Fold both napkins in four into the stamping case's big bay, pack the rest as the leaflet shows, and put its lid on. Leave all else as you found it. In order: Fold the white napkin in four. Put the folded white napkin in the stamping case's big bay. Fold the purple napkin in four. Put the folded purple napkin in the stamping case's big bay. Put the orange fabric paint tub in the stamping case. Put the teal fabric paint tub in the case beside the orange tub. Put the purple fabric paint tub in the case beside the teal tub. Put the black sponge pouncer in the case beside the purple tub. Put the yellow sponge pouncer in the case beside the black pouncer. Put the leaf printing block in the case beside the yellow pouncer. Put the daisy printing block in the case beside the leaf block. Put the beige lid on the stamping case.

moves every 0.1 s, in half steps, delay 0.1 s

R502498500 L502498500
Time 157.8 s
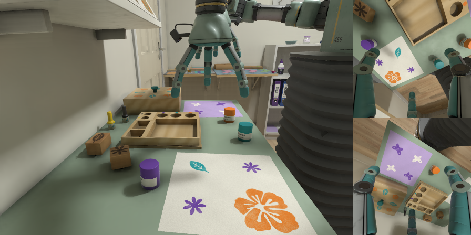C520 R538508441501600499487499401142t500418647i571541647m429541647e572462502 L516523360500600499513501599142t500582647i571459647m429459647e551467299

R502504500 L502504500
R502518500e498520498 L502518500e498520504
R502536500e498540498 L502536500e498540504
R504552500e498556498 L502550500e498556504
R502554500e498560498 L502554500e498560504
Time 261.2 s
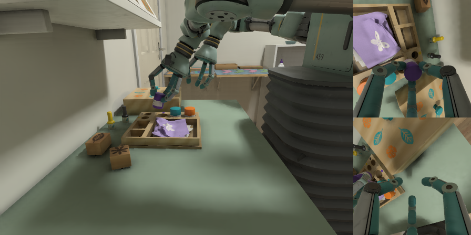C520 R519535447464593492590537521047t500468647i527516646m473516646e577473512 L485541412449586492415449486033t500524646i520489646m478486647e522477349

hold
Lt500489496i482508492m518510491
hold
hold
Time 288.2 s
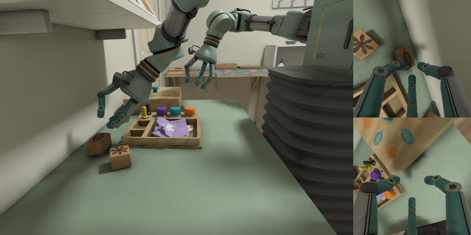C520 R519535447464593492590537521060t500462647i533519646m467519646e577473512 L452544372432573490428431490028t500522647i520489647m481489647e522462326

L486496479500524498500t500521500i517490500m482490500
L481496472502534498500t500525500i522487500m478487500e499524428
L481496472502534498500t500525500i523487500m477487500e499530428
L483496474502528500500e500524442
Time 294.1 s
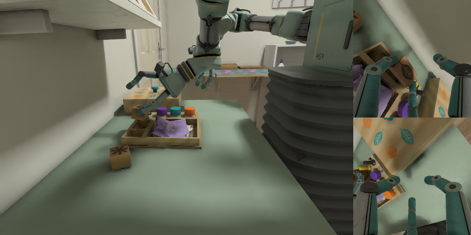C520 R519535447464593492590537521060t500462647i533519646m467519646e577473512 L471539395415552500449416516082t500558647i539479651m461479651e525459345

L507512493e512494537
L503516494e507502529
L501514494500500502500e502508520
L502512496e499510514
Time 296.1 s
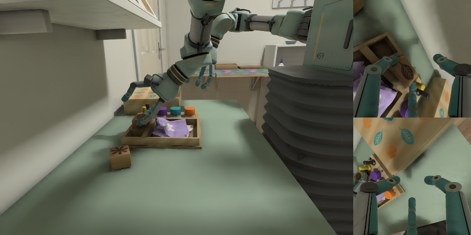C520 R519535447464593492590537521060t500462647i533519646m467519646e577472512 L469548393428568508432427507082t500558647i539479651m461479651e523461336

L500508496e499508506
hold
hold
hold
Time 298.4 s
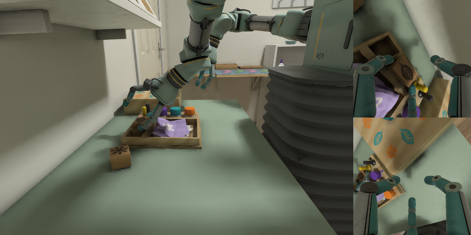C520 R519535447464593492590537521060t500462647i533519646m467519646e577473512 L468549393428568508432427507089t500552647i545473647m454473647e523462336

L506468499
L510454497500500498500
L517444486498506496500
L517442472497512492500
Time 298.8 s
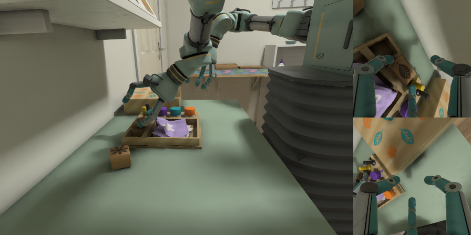C520 R519535447464593492590537521060t500462647i533519646m467519646e577473512 L469545393428569509432427507089t500552647i545473647m454473647e524457335

L511454455495524488500
L500470442495534486500
L493484432496542484500e505504379
L490492427496546484500e507522371
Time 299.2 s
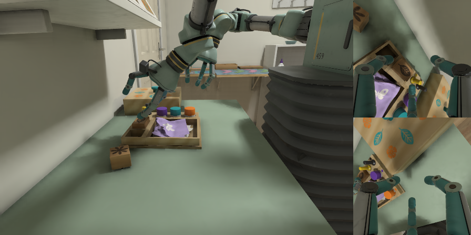C520 R519535447464593492590537521060t500462647i533519646m467519646e577473512 L470538387434573516429432518089t500552647i545473647m454473647e526452320

L490494423499548488500e512532364
L490498421501548490500e519536369
L490498421503548494500e522538381
L488500423506550497500e525540393
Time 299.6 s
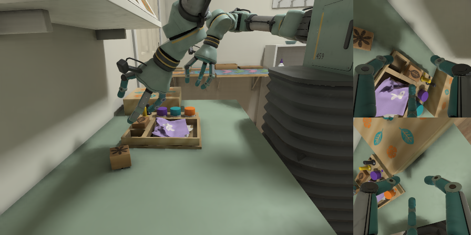C520 R519535447464593492590537521060t500462647i533519646m467519646e577473512 L469538375446578531431438537089t500552647i545473647m454473647e528457299

L488504425506550501500e524544405
L488510427504550504500e523550415
L489514431503548506500e522564421
L491516433503548508500e521578427
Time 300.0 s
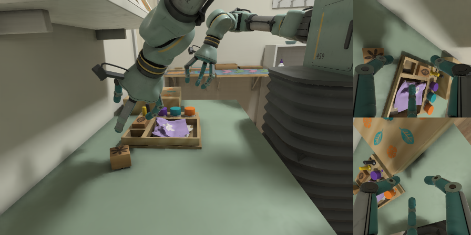C520 R519535447464593492590537521060t500462647i533519646m467519646e577473512 L467540364456577546443437553089t500552647i545473647m454473647e532464284

L491520435501548508500e518588438
L491520437499548506500e513588452
L492518441494548503500e505576473
L493514448492548501500e497552494
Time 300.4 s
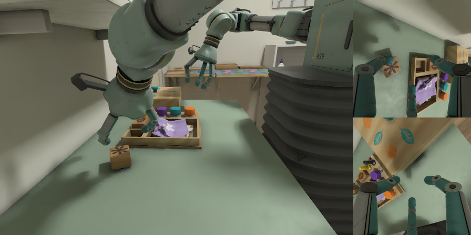C520 R519535447464593492590537521060t500462647i533519646m467519646e577473512 L465543354467576555461435565089t500552647i545473647m454473647e535477275

L496508458494540499500e491536507
L497502472494530499500
L501498486496518498500
hold
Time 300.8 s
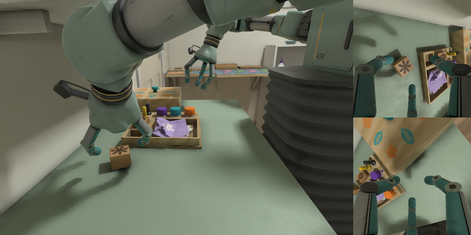C520 R519535447464593492590537521060t500462647i533519646m467519646e577473512 L464545348479579558475438574089t500552647i545473647m454473647e534481276

hold
L502498498
hold
hold
L501506506t500496500i496503500m504502500
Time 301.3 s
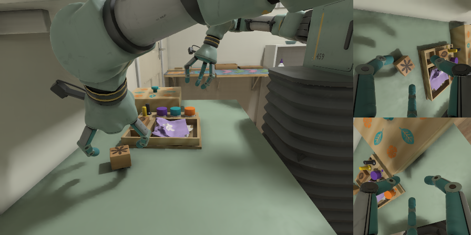C520 R519535447464593492590537521060t500462647i533519646m467519646e577473512 L464545347481579558476439576089t500552647i545473647m454473647e534481276

L499518512
L496530519t500496500m504502500
L496538523t500495500i496502500m504503500
L496536523t500498500i498501500m502501500
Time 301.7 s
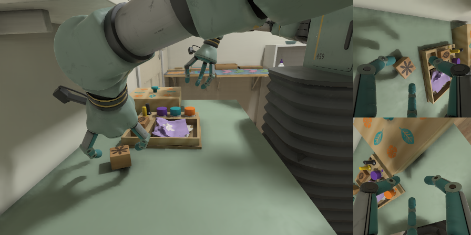C520 R519535447464593492590537521060t500462647i533519646m467519646e577473512 L463549349481579558476439576079t500547647i541476647m458476647e533483278

L500528520t500492499i490506499m510506499
L501516512500498500500t500497499i496502499m504502499
Lt500501500i500499500m501500500
Lt500503500i504498500
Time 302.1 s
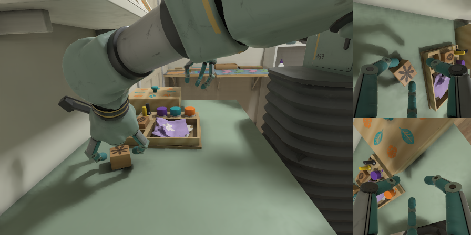C520 R519535447464593492590537521060t500462647i533519646m467519646e577473512 L463553352481579558476439576068t500543646i536479646m464479646e531486280

hold
hold
Lm499500500
hold
hold
L502496502
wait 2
Li494503501m506503501
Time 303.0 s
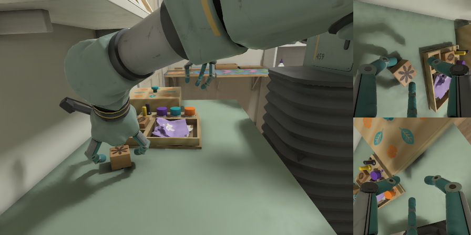C520 R519535447464593492590537521060t500462647i533519646m467519646e577473512 L463553352481579558476439575074t500545646i539478646m461478647e531486280

Li496502502m504502502
Li496502502m504502502
Li496502502m504503502
Li496502502m504503502
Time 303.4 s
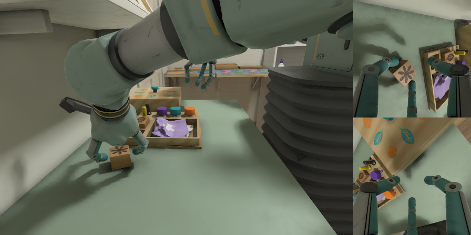C520 R519535447464593492590537521060t500462647i533519646m467519646e577473512 L463553352481579558476439575068t500545646i535480648m465480648e531486280

Li495503501m505503501
Li494504500m507504500
Li493504500m508504500
Li493504500m508504500
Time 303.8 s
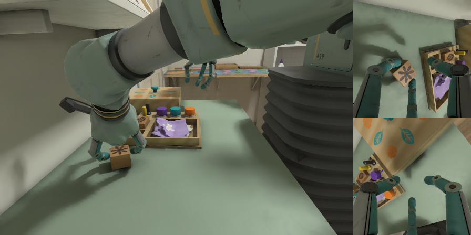C520 R519535447464593492590537521060t500462647i533519646m467519646e577473512 L463553352481579558476439575059t500545646i530483650m471484650e531486280

Li493503500m508504499
Li491503499m509504498
hold
Lm509502498
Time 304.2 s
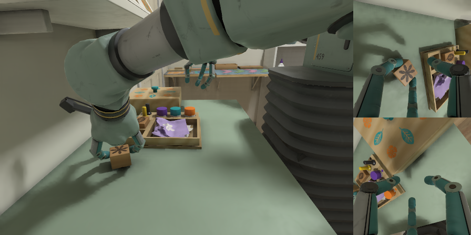C520 R519535447464593492590537521060t500462647i533519646m467519646e577473512 L463553352481579558476439575055t500545646i529485651m473487651e531486280

Lm509501498
L504492504500502500500
L505482508502504502500
L506468517505512506500
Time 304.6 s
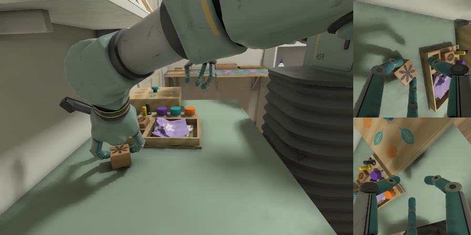C520 R519535447464593492590537521060t500462647i533519646m467519646e577473512 L463553353481579558476439576055t500545646i529485651m473487651e531485280

L509456531509520509500
L513450543511526513500
L516448553514532517500
L518452560516534518500
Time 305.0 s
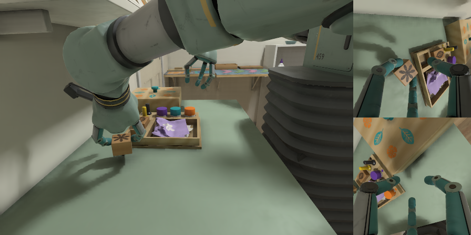C520 R519535447464593492590537521060t500462647i533519646m467519646e577473512 L464546359484575564489434574055t500545646i529485651m473487651e531485281

L519458566518534520500
L520468572518532522500
L522482574518532522500
L521494568516528518500
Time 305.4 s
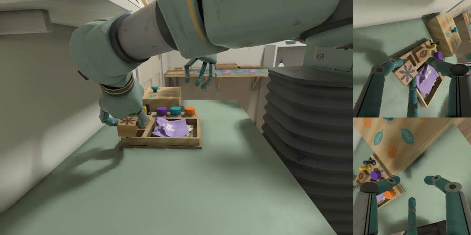C520 R519535447464593492590537521060t500462647i533519646m467519646e577473512 L467540370489567574511427568055t500545646i529485651m473487651e529489283

L518504552512520515500
L514506535509512509500
hold
hold
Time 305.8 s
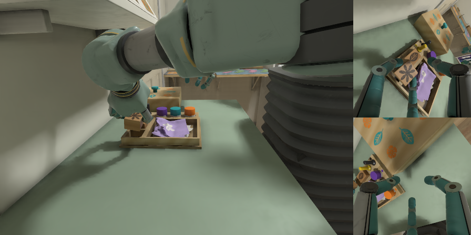C520 R519535447464593492590537521060t500462647i533519646m467519646e577473512 L469541378492562578521425562055t500545646i529485651m473487651e528493286

hold
hold
L500504498498504504500
L498512496499506506500
L498518498
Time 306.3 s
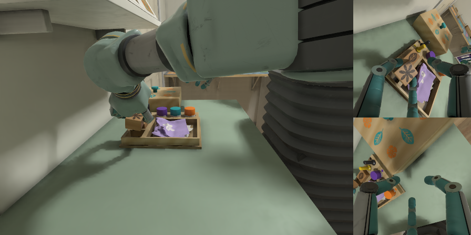C520 R519535447464593492590537521060t500462647i533519646m467519646e577473512 L469541378492562578523425562055t500545646i529485651m473487651e528494286

L500518498
L502514498498502500500
L504508496
L505504493496500496500
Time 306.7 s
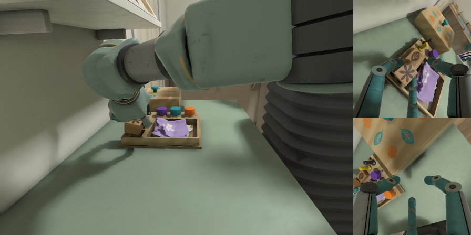C520 R519535447464593492590537521060t500462647i533519646m467519646e577473512 L469544378493562578525425562055t500545646i529485651m473487651e528495287

L507502493496500496500
L504500498491500495500
L502500502489500491500
L497500506483500488500
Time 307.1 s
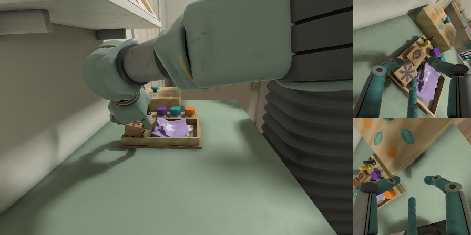C520 R519535447464593492590537521060t500462647i533519646m467519646e577473512 L469546377494565576524427564055t500545646i529485651m473487651e527494288

L495502511478500484500
L493504511476500480500
L493506513474500481500
L493506511478500482500
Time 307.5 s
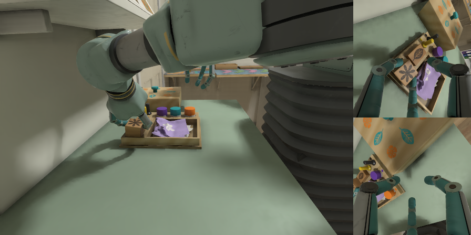C520 R519535447464593492590537521060t500462647i533519646m467519646e577473512 L468547378501573568517433572055t500545646i529485651m473487650e524490297

L495504509480500486500
L499508506
L498510504
L500512502
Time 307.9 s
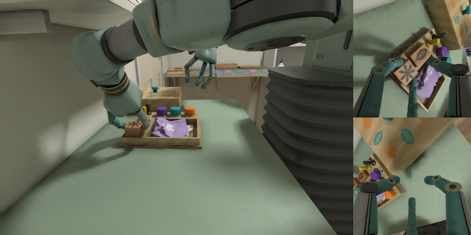C520 R519535447464593492590537521060t500462647i533519646m467519646e577473512 L468549380507579561513439578055t500545646i529485651m473487651e522488304

L500512500
L500508500
hold
hold
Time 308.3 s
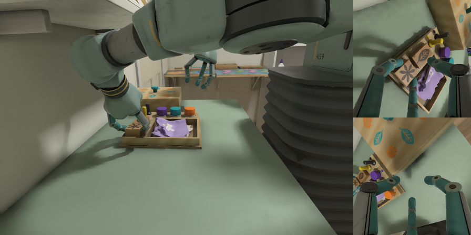C520 R519535447464593492590537521060t500462647i533519646m467519646e577473512 L467551380507579560512439578055t500545646i528485651m472487650e521489305

hold
R490498503500504500500t500504500i497498500m503498500 Li494502499m507500499
R475498509500510500500t500505500i496498500m504498500 Li498501500m502500500
R446500520500520498500t500505500i496498500m504498500 L502492498t500501500i501500500m499500500
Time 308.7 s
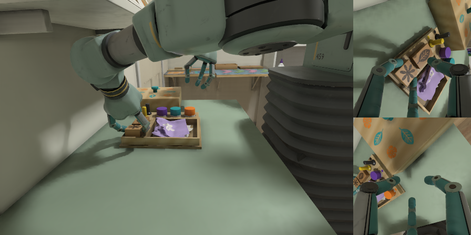C520 R518535447464593492591537520056t500464647i532518646m468518646e576473512 L467551380507579560512439578055t500545646i528485651m472487651e521489305

R421500528500528496500t500501500i499499500m501500500 L504486498502500500500t500503500i502499500m499499500
R399498537502534496500t500506498i492495498m508496498 L503470490506500499500t500504500i503498499m498498499
R390494542502538496500t500501500i498499500m502499500e446490459 L504460479510498497500t500505500i504497499m497497499
R384490544502540498500t500505499i494497499m506496499 L513454454514494495500i506495497m494494497e515488448
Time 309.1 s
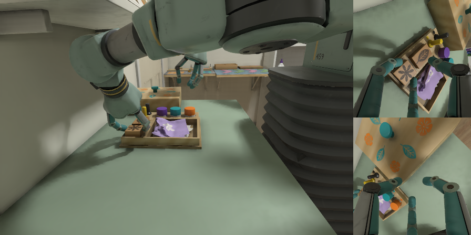C520 R506535452465594497593535506045t500470646i526515646m474515646e570473507 L467549379507579562512438578061t500548646i530484651m470486650e522488303

R382488546502542500500t500498501i502501501m498501501e458490466 L527458433517488492500t500500501i507495497m493493497e528490419
R384490546502540500500 L547472413513476489500t500497500i503497497m496495497
R392494543502538500500 L567490407506466483500t500494500i501499498m499498498
R413494533502530500500 L579498411496460480500t500494500i499500499
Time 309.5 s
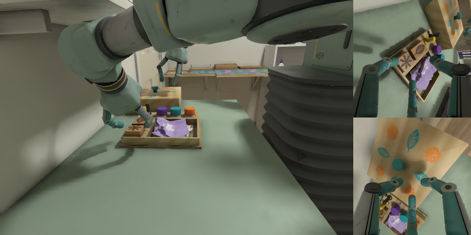C520 R487534460467594505593534485045t500469646i527515646m473515646e561471500 L471543369505574568503432573071t500548647i536480647m464480647e528486287

R438494523500522502500 L584498419490458481500t500493500m501500500
R465496514500514502500 L581490429484460482500t500494500
L578484438480460482500i499501500
L575478444478462482500
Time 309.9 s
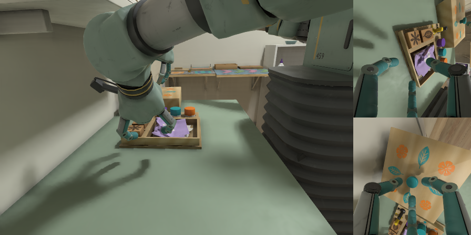C520 R477534464468594509591533474047t500468646i527516646m473516646e556472495 L483543356497577564479437575065t500540647i535480647m465480647e538479270

L571474448476462482500
L567472449474460485500e541432472
L565470451472460485500
L563470451472460487500
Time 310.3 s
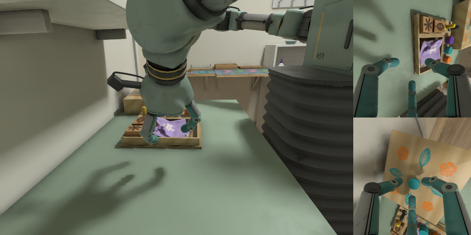C520 R476534464468594510590534473047t500468646i527516646m473516646e556472495 L494540346492585552458450576063t500539647i534480647m465480647e546469264

L561468451473460489500e534454482
L562470453473460491500e534466480
L564472455473458493500e531468485
L564472455473458495500e530476483
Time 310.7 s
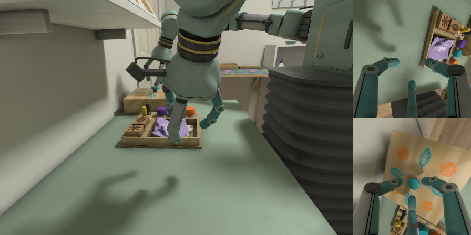C520 R476534464468594510590534473047t500468646i527516646m473516646e556472495 L504535338487592536439464570063t500539647i534480647m465480647e552462260

L560470458476460497500e527482485
L548474463480468498500
L535480472486476499500
L520488484492486499500
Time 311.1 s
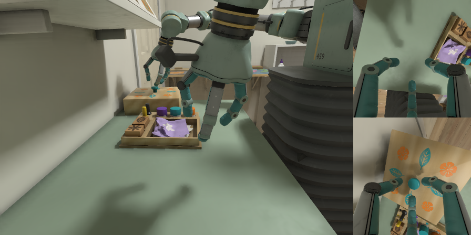C520 R476534464468594510590534473047t500468646i527516646m473516646e556472495 L512531331483596521425473560063t500539647i534480647m465480647e557459257

hold
hold
hold
hold
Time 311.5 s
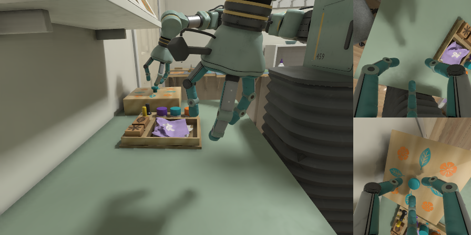C520 R476534464468594510590534474047t500468646i527516646m473516646e556472495 L514531329482597518422475557063t500539647i534480647m465480647e557459257

hold
hold
hold
R504498502
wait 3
R496506500
R492516501
R488526499
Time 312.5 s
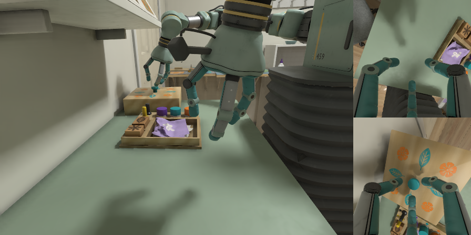C520 R476535465468594510590534473047t500468646i527516646m473516646e556473495 L514531329482597518422475557063t500539647i534480647m465480647e557459257

R490530499
R492530499
R496524498
R500516500
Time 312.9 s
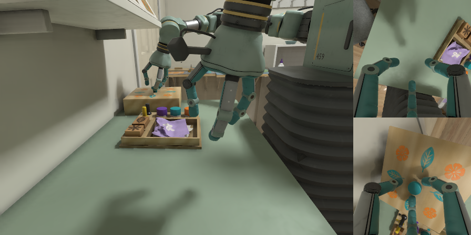C520 R474540464468594510590534474047t500468646i527516646m473516646e554476494 L514531329483597518422475557063t500539647i534480647m465480647e557459257

hold
hold
R502498500
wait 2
Rt500512500i493496502m507496502
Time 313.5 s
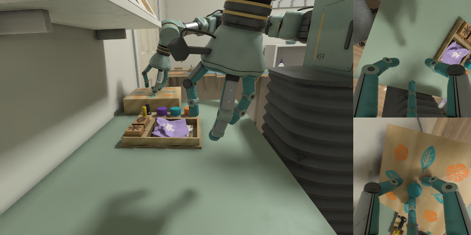C520 R474541464468594510590534474047t500468646i527516646m473516646e554476494 L514531329482597518422475557063t500539647i534480647m465480647e557459257

hold
Rt500510500i493496501m507496501
Ri490494499m510494499
Ri490494498m510494498
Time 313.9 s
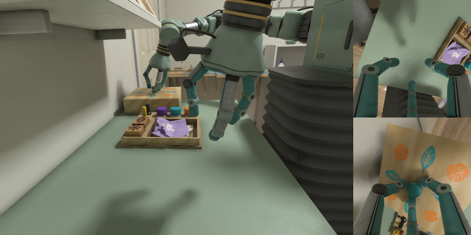C520 R474541464468594510590534473028t500480647i520512648m480511648e554476494 L514531329482597518422475557063t500539647i534480647m465480647e557459257

Ri489494498m511494498
Ri488494496m512494496
Rt500501500
hold
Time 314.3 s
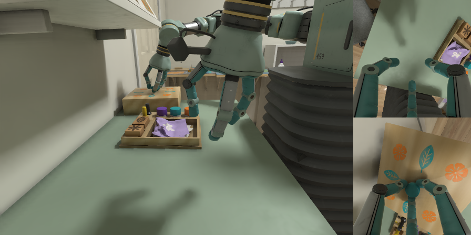C520 R474542464468594510590534474020t500480647i516508648m485507648e554477494 L514531329483597518422475557063t500539647i534480647m465480647e557459257

Rt500503499m509497497
Rt500505498i492496497
hold
hold
hold
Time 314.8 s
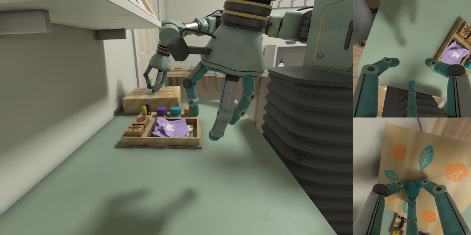C520 R474542464468594510590534474019t500480647i515508648m486508649e554476494 L514531329482597518422475557063t500539647i534480647m465480647e557459257

Rt500501500
R502494500
Rt500502499
hold
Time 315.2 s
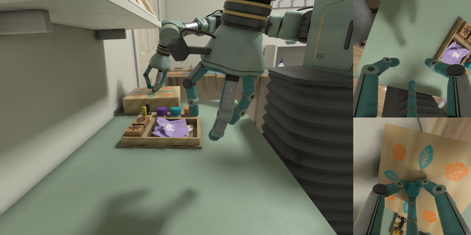C520 R474542464468594510590534473020t500480647i515507649m486508649e554476494 L514531329482597518422475557063t500539647i534480647m465480647e557459257

Rt500504498
Rt500505498
hold
hold
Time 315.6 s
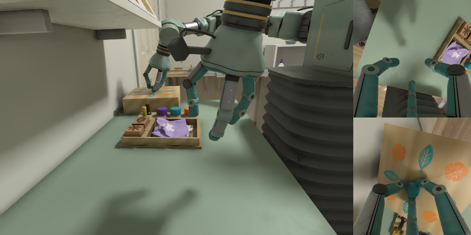C520 R474541464468594510590534473019t500480647i515508649m486508649e554476494 L514531329482597518422475557063t500539647i534480647m465480647e557459257

R504482500
R508466499
R524442498
R542422496
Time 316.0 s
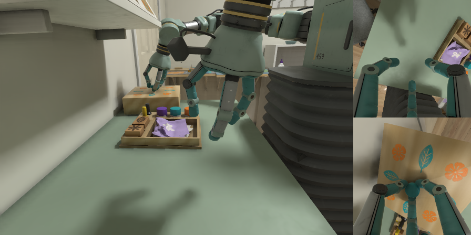C520 R474539464468594510590534473019t500480647i515508649m486508649e555474494 L514531329483597518422475557063t500539647i534480647m465480647e557459257

R556408494
R562406496
R554418496
R544438495
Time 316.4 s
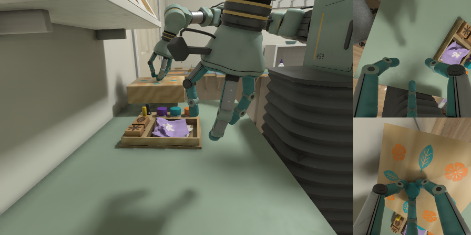C520 R482525463467594510590534474019t500481647i515508649m486508649e561466498 L514531329482597518422475557063t500539647i534480647m465480647e557459257

R526462497
hold
R506490499
Rt500501500
